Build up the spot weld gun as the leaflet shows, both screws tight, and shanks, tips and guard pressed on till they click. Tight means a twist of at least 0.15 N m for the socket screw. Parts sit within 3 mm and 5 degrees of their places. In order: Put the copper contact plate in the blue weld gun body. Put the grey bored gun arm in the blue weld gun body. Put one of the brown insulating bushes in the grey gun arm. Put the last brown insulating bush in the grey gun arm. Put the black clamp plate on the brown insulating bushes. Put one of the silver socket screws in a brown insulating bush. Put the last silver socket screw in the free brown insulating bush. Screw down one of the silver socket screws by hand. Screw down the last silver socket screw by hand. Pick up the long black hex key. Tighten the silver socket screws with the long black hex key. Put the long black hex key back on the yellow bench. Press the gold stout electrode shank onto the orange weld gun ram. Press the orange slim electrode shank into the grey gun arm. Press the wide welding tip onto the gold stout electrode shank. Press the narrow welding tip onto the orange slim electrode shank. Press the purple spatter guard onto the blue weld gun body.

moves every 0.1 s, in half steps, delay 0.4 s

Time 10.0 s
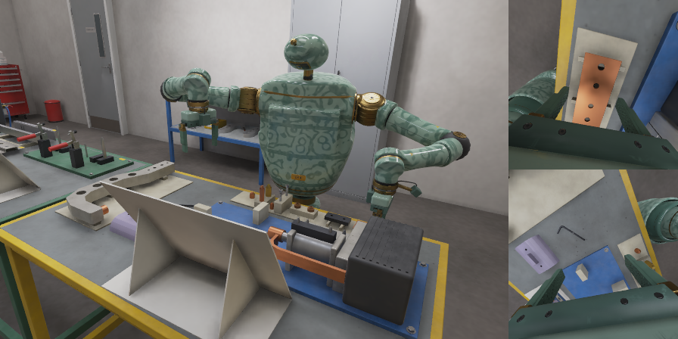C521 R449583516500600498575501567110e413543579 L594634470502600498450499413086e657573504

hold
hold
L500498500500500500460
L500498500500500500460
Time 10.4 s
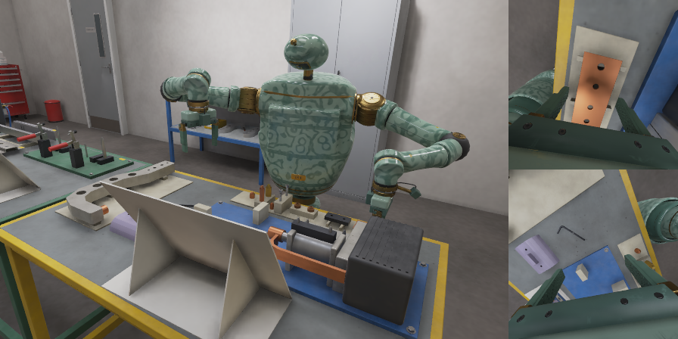C521 R449583516500600498575501566110e413542579 L594635471501600498450499413086e657574504

L500498500500500500460
L500500500500500500490
L500500500500500500490
L500500500500500500490
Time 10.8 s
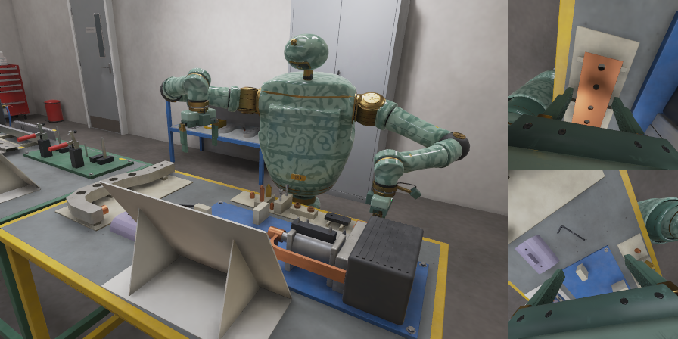C521 R449583516500600498575501566110e413543579 L594635471501600498450499413059e657574504

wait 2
L497488503
L489474504
L470458504
L448446508
L424444512
L407448513
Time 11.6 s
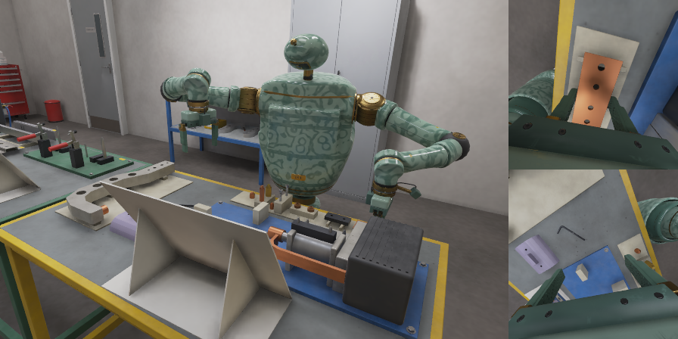C521 R449583516500600498575501566110e413543579 L593634471501600498450499413058e657573504

L400452511
L398452506e412486452
L402456485501500502500e407486458
L407464463
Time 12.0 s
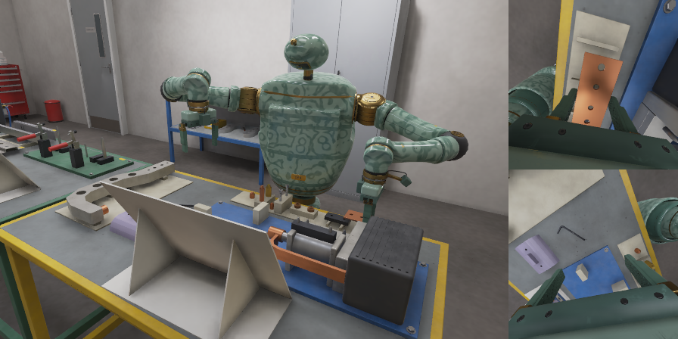C521 R449583516500600498575501566110e413542579 L583625472502600498450499413058e650571497

L421478436
L437488416
L458494411
L476498417
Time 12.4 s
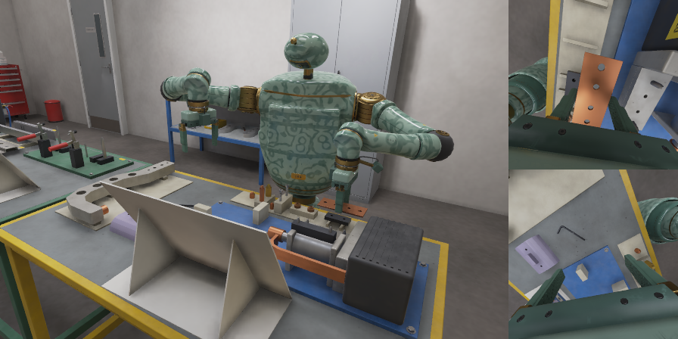C521 R449583516500600498575501566110e413542579 L562615472502600499450500413058e631568487

L492510446
L502520476
L506516494
L506506498
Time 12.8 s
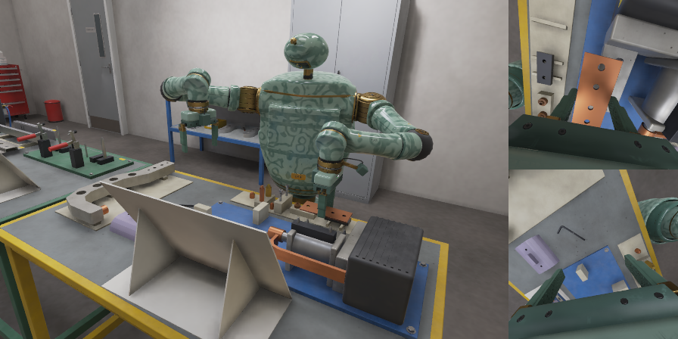C521 R449583516500600498575501566110e413542579 L548612457502600500450501413058e614566482

hold
L503498501
hold
hold
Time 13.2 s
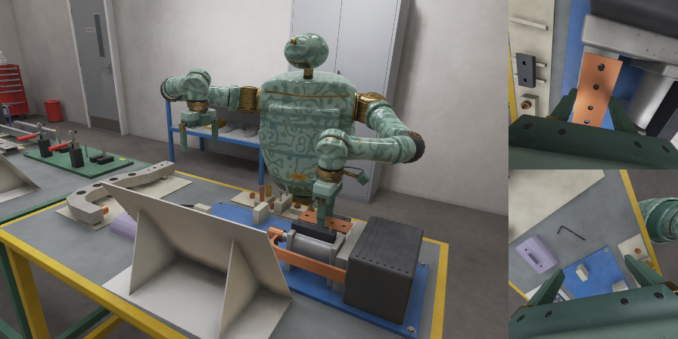C521 R449583516500600498575501567110e413542579 L547616450501600499450500413058e610568482

hold
hold
hold
hold
L501496502
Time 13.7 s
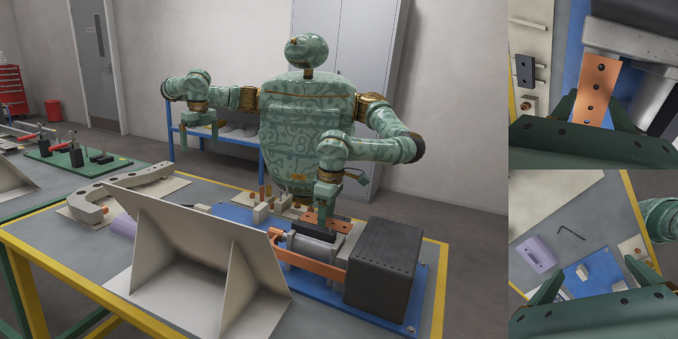C521 R449583516500600498575501566110e413542579 L547616450501600499450500413058e610569482

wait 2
L501500502
L501502502498500501500
L501506502
L501506502
L499510503
L499514503
L501518502
L499518503
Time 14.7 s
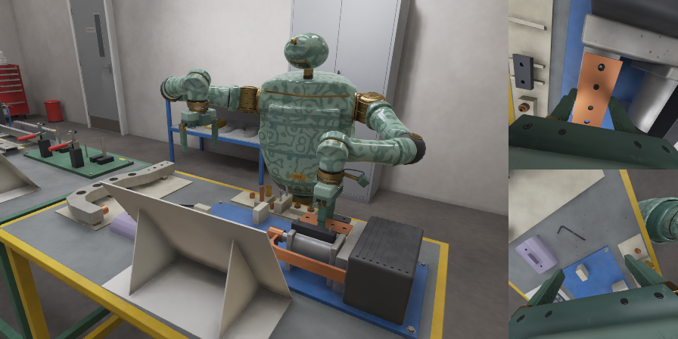C521 R449583516500600498575501566110e413542579 L547617450501600498450499413058e611569482

L499516503
L499512503
L499508503
L499504503
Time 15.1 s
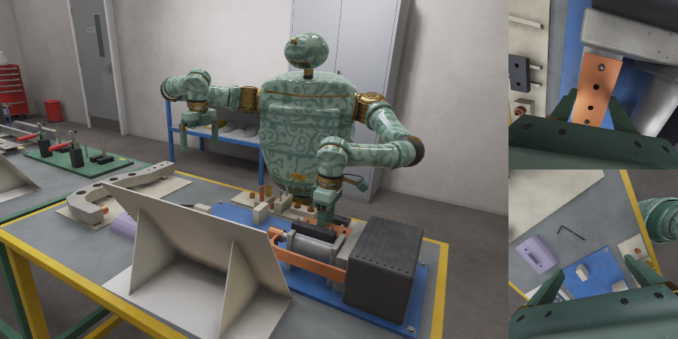C521 R449583516500600498575501567110e413542579 L547621450501600498450499413058e611571483

hold
hold
R505506479500494500476 L499500503500500500528
R512516456497484499500
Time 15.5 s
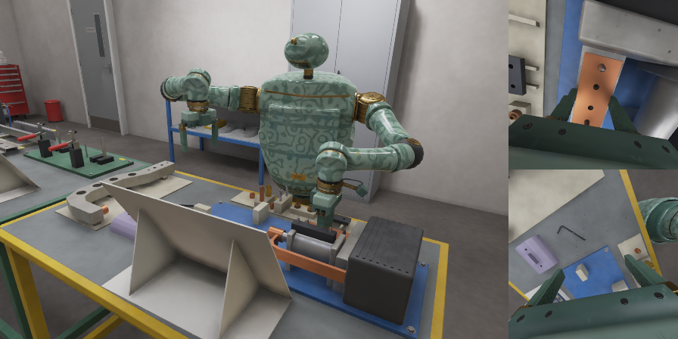C521 R449583516500600498575501567110e413542579 L547624450501600498450499413058e611573483

R518524437494464500500
R522526429489444499500 L500498500
R524524428487434500500 L500488500
R523520431486430503500 L501474502500498500500
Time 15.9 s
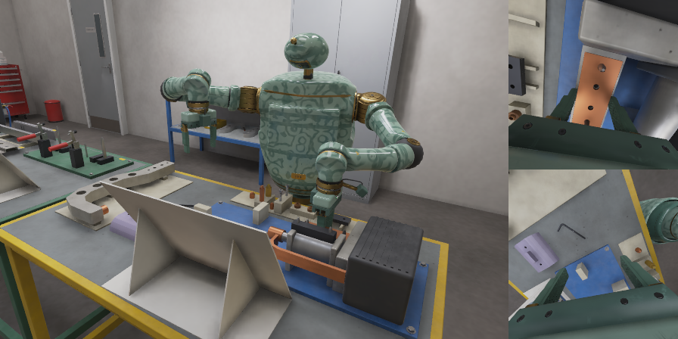C521 R450584513500600498573501569086e414542577 L547624450501600498450499413072e610574483

R521518433485430505500e518542454 L494454508500488500500
R521518438485430505500 L484440520500476500500
R519520438485430505500 L463446540500458500500
R519520438484430508500 L448464556500442500500
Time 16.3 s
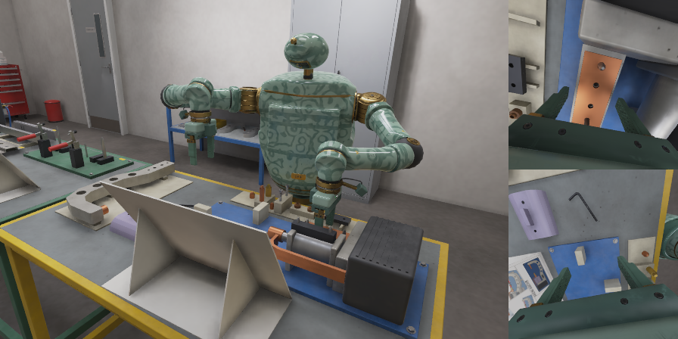C521 R455590498502600492540506591086e416547566 L547623450501600498450499413086e610573483

R520522440484430510500 L440480565500434500500
R518520441483432512500 L441490563502432499500
R517520439483432512500 L443496560503432501500e458478500
R515520440484432514500 L444496558501432502500e456482502
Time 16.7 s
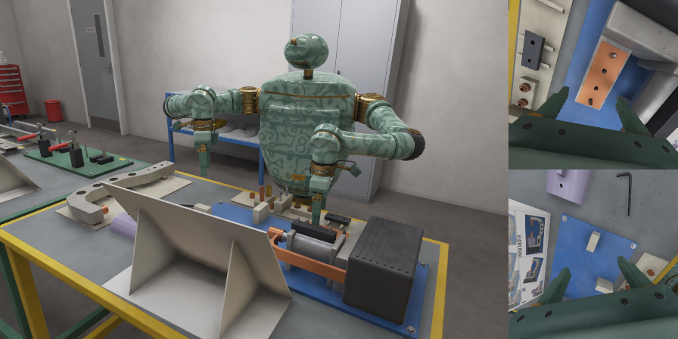C521 R459594485504599484490516598086e421555556 L542613456501600498471498404086e609566481

R518518441482432517500 L446496557501432502500
R520518442482432517500 L446496557500434500500
R520518442483432519500 L446496557500434500500
R520518440481434519500 L444498558501434502500
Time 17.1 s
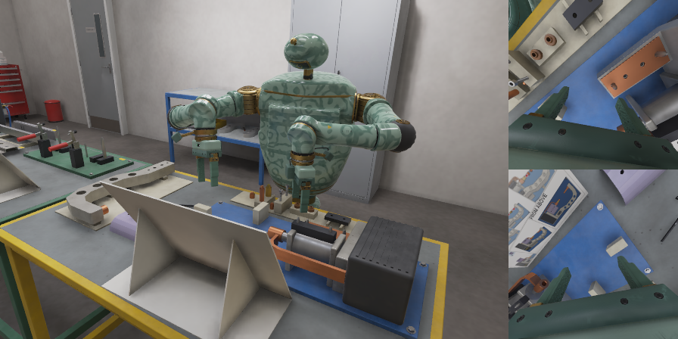C521 R463598473506597477443522579086e426563549 L529611469502600499520499402086e601559481

R520518436480434522500 L443500560501434502500
R521520431481436524500 L439500563501434502500
R520520430483440523500 L439500563501438502500
R519518434484448520500 L443500560500446500500
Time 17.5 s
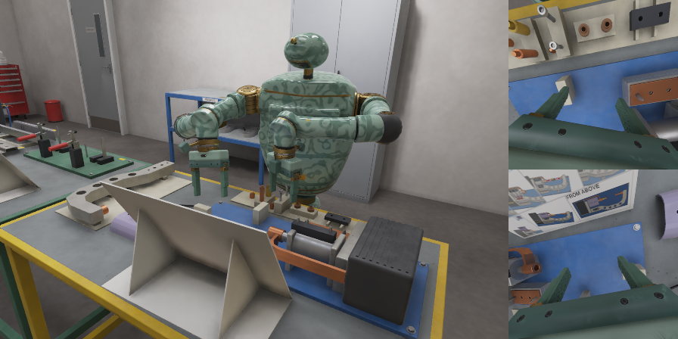C521 R467603462508595470410520540086e433570542 L517610481502600500564498423086e591553482

R517514445488466513500 L453498548500466500500
R513512459494484506500 L466498535501484502500
R507506477497494503500 L483496519
hold
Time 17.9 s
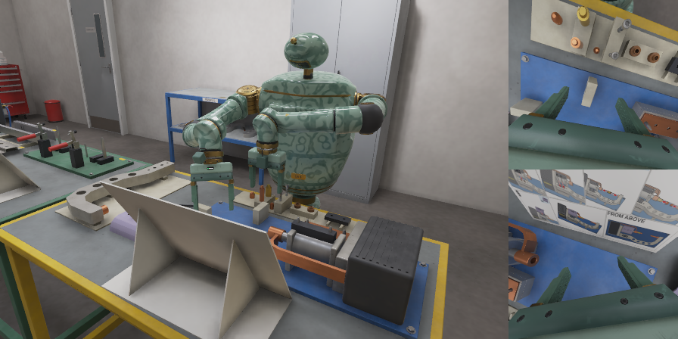C521 R470608448508592463400507495086e442575535 L504611494502600501592499460086e578548486

hold
hold
hold
hold
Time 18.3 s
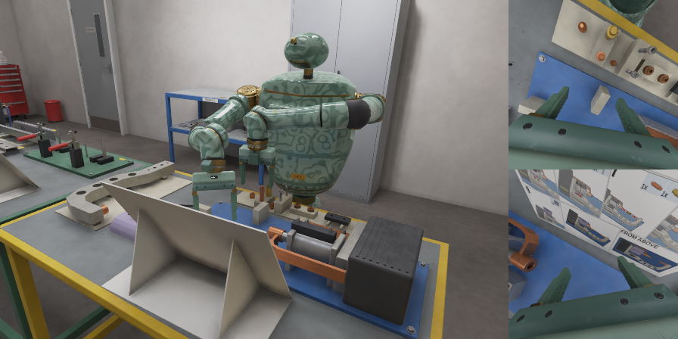C521 R472610441509591460401502483086e449575531 L498610500502600501596499472086e569545489

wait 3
B500498500
B500494498
B499487496
B498480493
L497500503 B497473491
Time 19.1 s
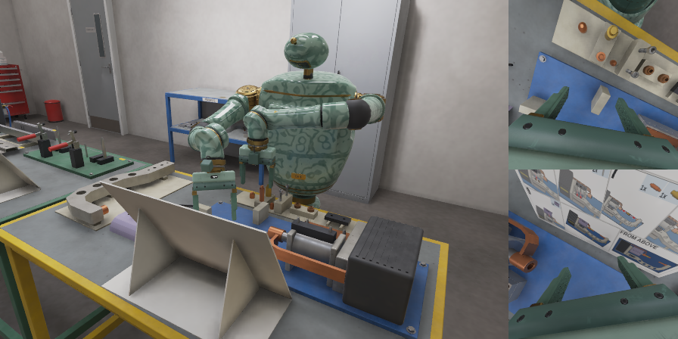C521 R472610441509591460401502483086e449575531 L498610500501600501596499471086e570545489

B497467490
B497461488
B496455486
R499498503 B496451485
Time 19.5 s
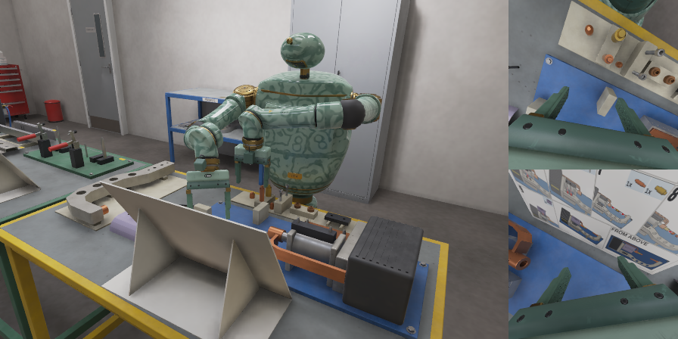C521 R466610443508591460401502484086e444575534 L493610502501600501595499470086e564545491

B495447483
B495444482
B495442482
B495440481
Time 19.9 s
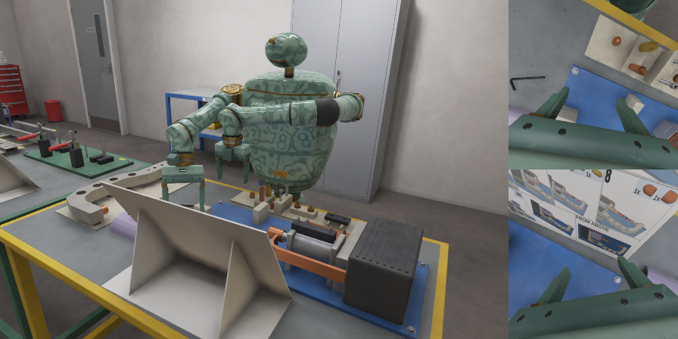C521 R446610453507591460401502488086e427575544 L474611511501600501594499467086e545545497

B494439481
B494440481
B495441482
B495443482
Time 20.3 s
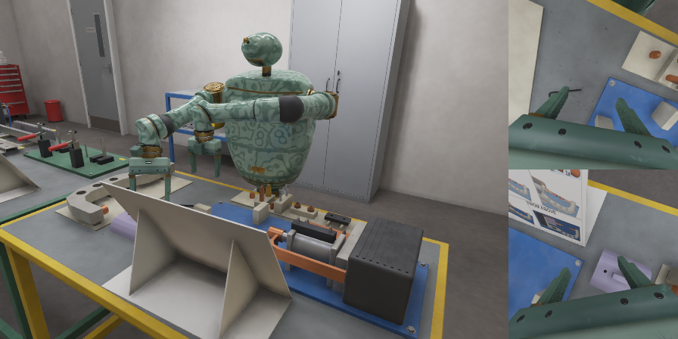C521 R417610467505591459400502493086e403575559 L448610524501600501593499462086e519545506

B495446483
B495450484
B496454486
B497460487
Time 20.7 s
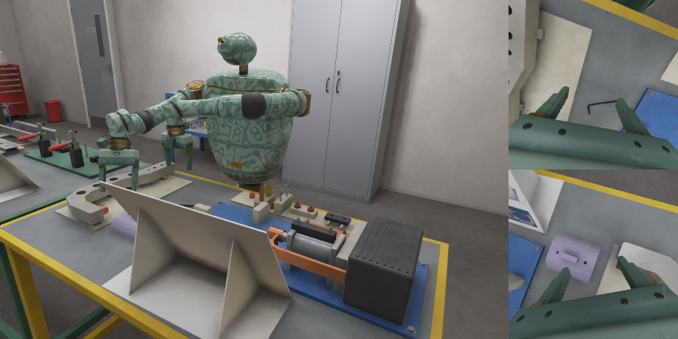C521 R387610485502591459400502498086e378575578 L421610540501600501590499457086e490545518

B497465489
B498471491
B498478493
B499485495
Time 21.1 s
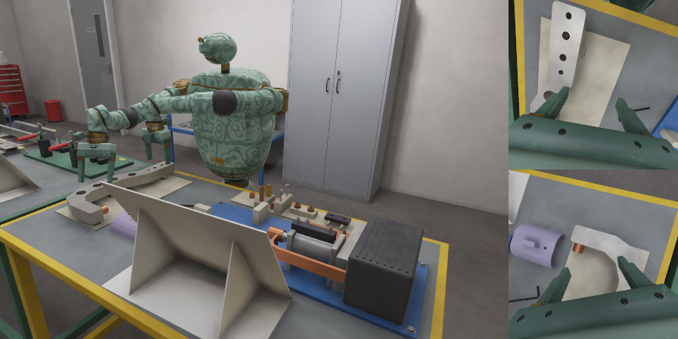C521 R362610502501591459400502503086e357575594 L399610555502600501588499453086e467545530

B499493498
hold
hold
hold
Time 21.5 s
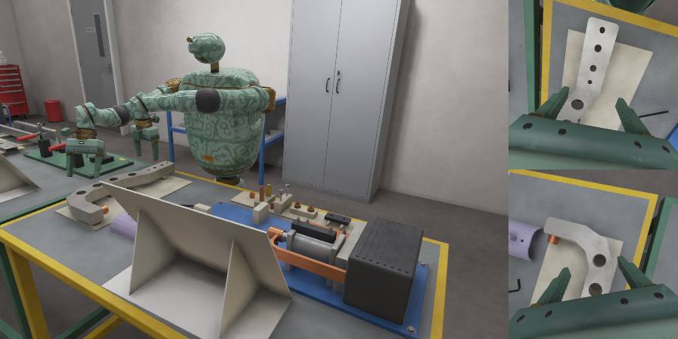C521 R347610512500591459400502506086e345575604 L386611564502600501587499450086e453545537

hold
R499514498 L501514502
R500530494 L503530501
R501546489 L503546501
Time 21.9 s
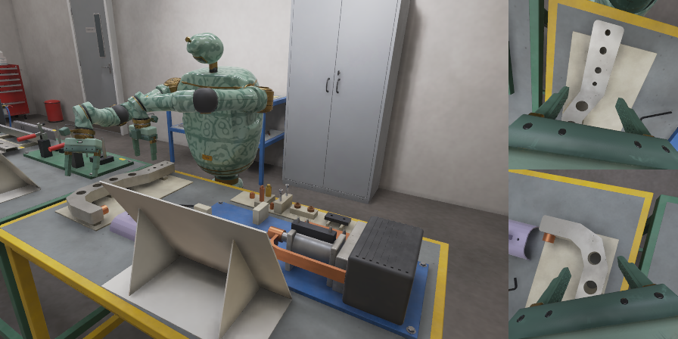C521 R346610513499591459400502506086e344575606 L385610565501600501587499450086e452545538

R499550490 L501552502
R499540492 L500544500
R499524496 L500526500
R501512497 L500512500
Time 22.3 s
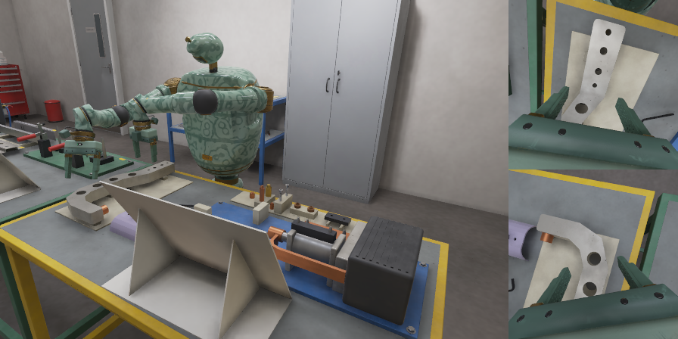C521 R346613512499591459400502506086e345576606 L385614565502600501587499450086e451547538

R502506499
R502502499 L502502499
R500500500
L501500502
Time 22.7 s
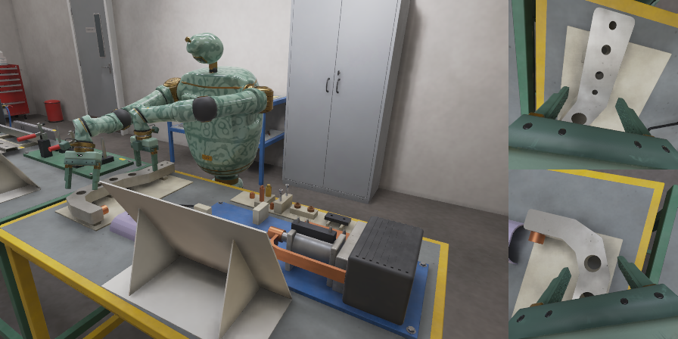C521 R345622510499591459400502506086e347579604 L385622565502600501587499450086e451553538

hold
hold
hold
R501520489 L501522497
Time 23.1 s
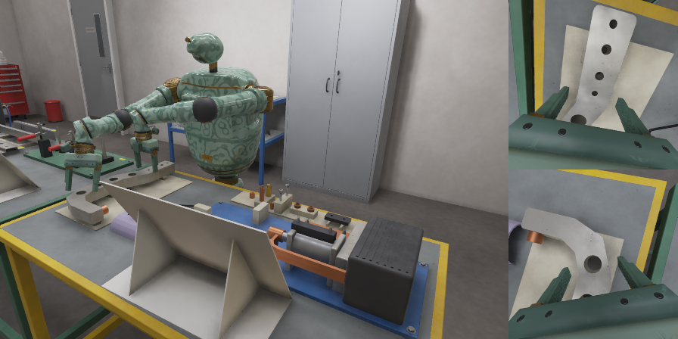C521 R345623510499591459400502506086e348579604 L385623565502600501587499450086e451554538

R501540478 L501544497
R500544477 L501548497
R500530483 L501534502
R502516493 L501520504
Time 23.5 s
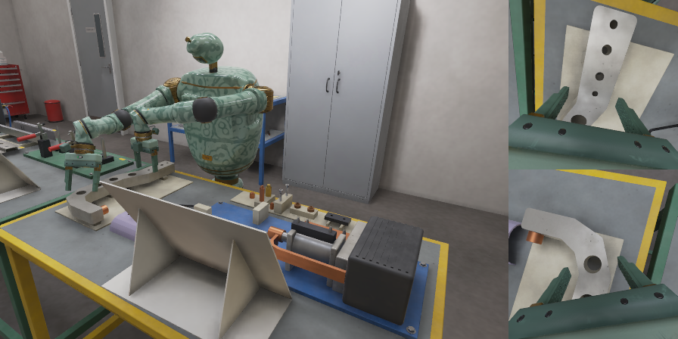C521 R345623510499591459400502506086e348579604 L384624565501600501587499450086e451554538

R503508497 L501510502
L502504499
R500502500
hold
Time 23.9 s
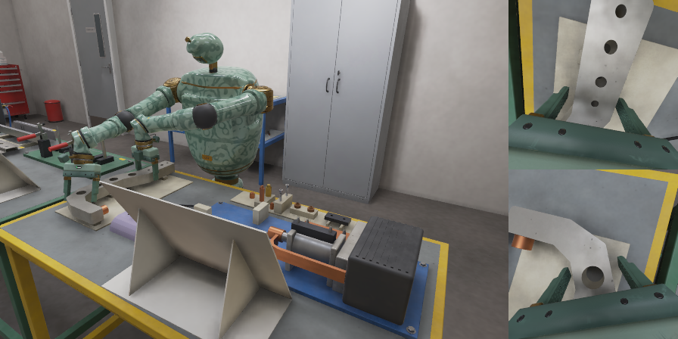C521 R345631506499591459400502506086e353580600 L385633564502600501587499450086e451559539

hold
hold
R502498499500500500460 L500500500500500500460
R502498499500500500460 L500500500500500500460
R500498500500500500460 L501498502500500500460
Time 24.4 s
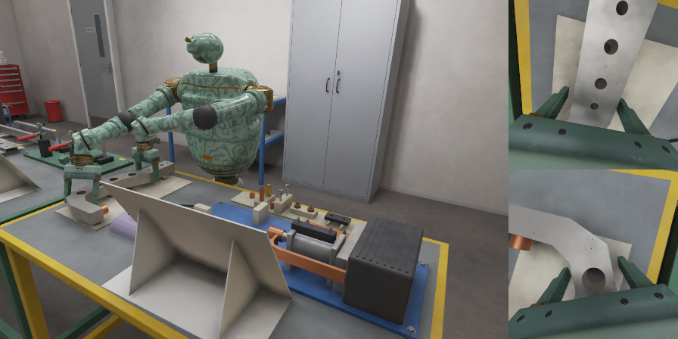C521 R345632505499591459400502506086e354580599 L385634564502600501587499450086e451560539

R501498502500500500490 L501498502500500500460
R501498502500500500490 L501498502500500500490
R501498502500500500490 L501498502500500500490
L501498502500500500490
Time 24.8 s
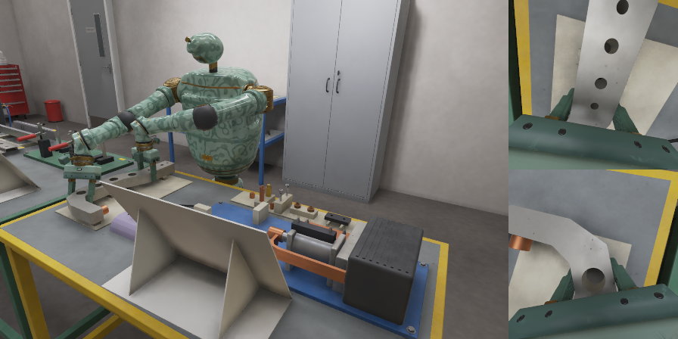C521 R345632505499591459400502506057e354580599 L385634564502600501587499450060e451561539

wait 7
R501496504 L501496502
R501492502 L501492502
R501488504 L501488502
R501484504 L501484502
R503478503 L501478502
R503472501 L501472502
R506464500496500499500 L503468501
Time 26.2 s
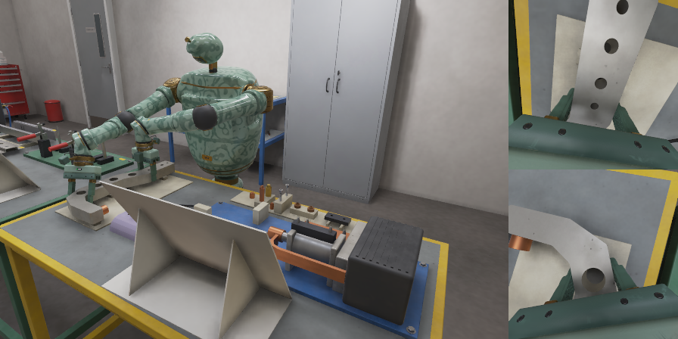C521 R345632505499591459400502506057e354580599 L385634564502600501587499450060e451560538

R504462501 L503466501
R503460501 L501462502
R503450503 L501460502
R504446505 L501448504
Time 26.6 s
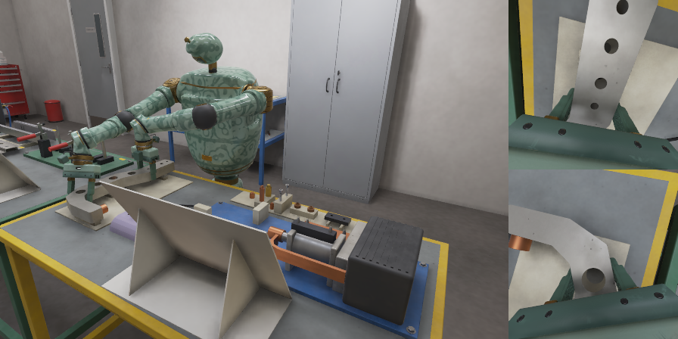C521 R345630505499592460400501506057e354579599 L384632564502600502587500450060e451560538

R504448505 L501448504
R504454505 L501452504
R503456503 L503458501
R503458503 L504458501
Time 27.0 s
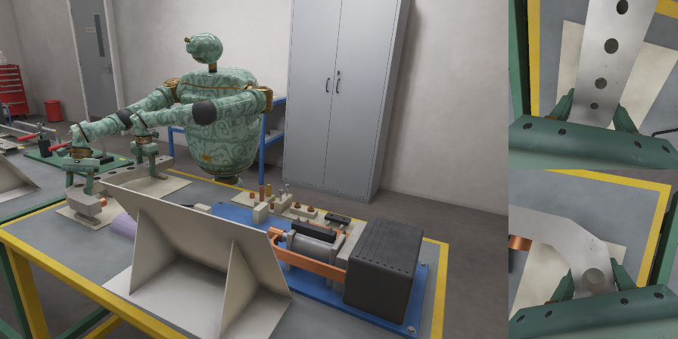C521 R345624505498591460400501506057e353577599 L384626564501600501587499450060e451556538

R504458505 L505458502
R505462507497502499500 L507462502498502501500
R502464506495504498500 L510464499498506501500
R499470509495508498500 L517470494498510501500
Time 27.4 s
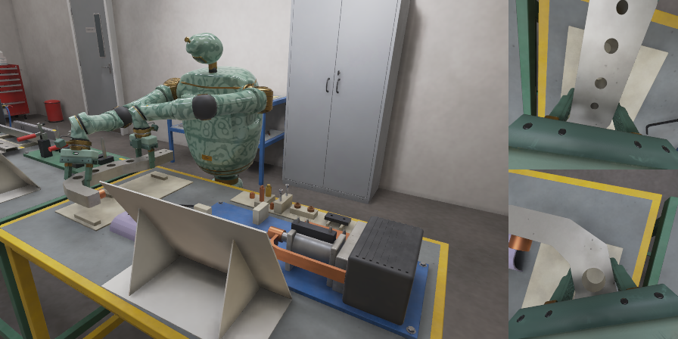C521 R345617505499591460400501506057e351575599 L384619564502600501587499450060e451551538

R498476511496512499500 L523474492498512501500
R499480515497514499500 L528478490499516503500
R500482517497516499500 L530480488498516501500
R500484519497518499500 L533484484498518501500
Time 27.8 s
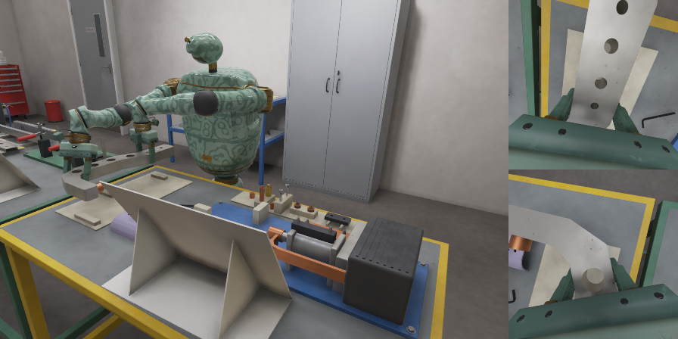C521 R345611506498591459400502509057e351572599 L386613563502600501585499448060e453547537

R501488521497520499500 L535486484498520501500
R501488521497520499500 L536488481498522501500
R502490523497520499500 L535488479498522501500
R500488523497520499500 L535488477498522501500
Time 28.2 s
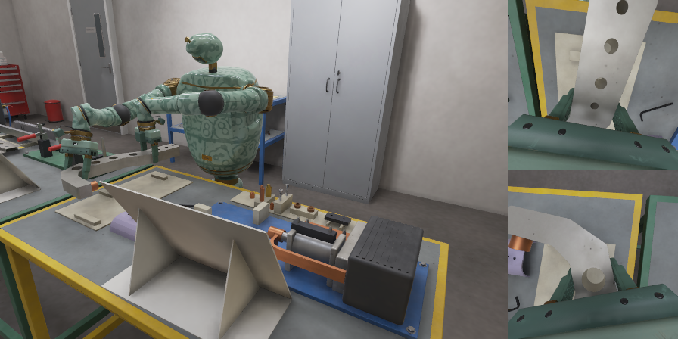C521 R344610508493591460402501521057e348573601 L391612560502600501578499438060e458546533

R504488524497520499500 L534488476498522501500
R504486524497518499500 L534488476498522501500e535516484
R505488526497518499500 L535488477498522501500e535516484
R505488528497518499500 L533488478498522501500e533508486
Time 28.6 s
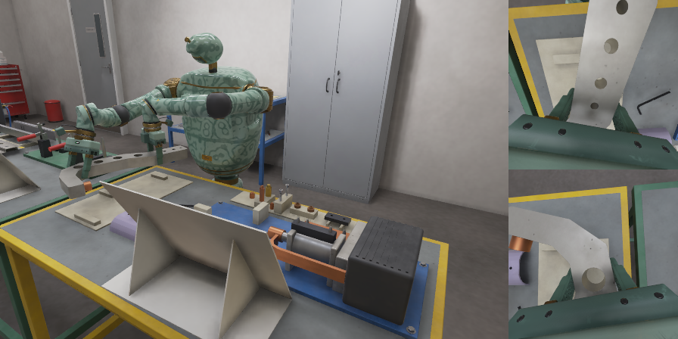C521 R343610511486591461407501537057e346574603 L398612555502600501567500426060e465548529

R507490527497518499500 L531488479498520501500e532504489
R507488525497518499500 L528488478498520501500e530502490
R507490527497518499500 L528490478498520501500e530504490
R507490527496518499500 L528488476498522501500e531504491
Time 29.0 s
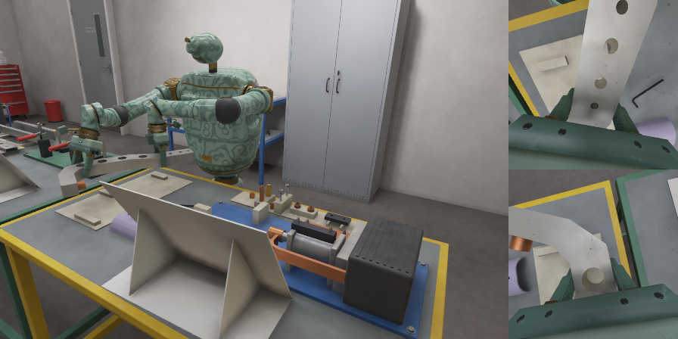C521 R343610516480591465415502552057e345575605 L405612550502600501554499416060e472551525

R510488528496518501500 L526486476498520501500e532502493
R510486530498518501500 L524486477499520503500e529502492
R512486530498520501500e491498505 L523488475499522503500e529502492
R514486527498520501500e492496507 L522486471499520503500e528502495
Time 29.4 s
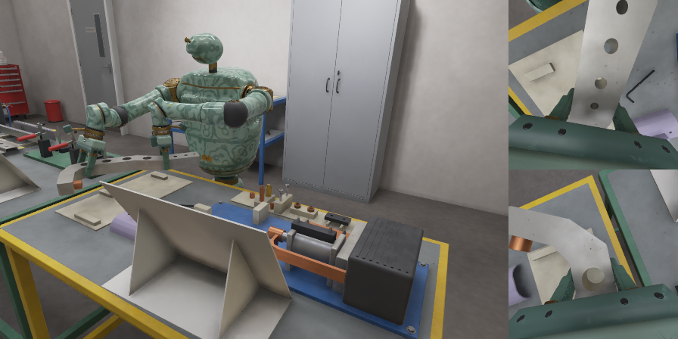C521 R344610520475591468424502565057e343576607 L411612544502600500540499408060e479553523

R516486528496518501500e494494506 L521484474498520501500e526502495
R517488532496518499500e494496506 L521486476498520501500e522504497
R517488530498518501500e493496505 L519488476498520501500e522502497
R519488530498518501500e494494502 L517488475498520501500e520502497
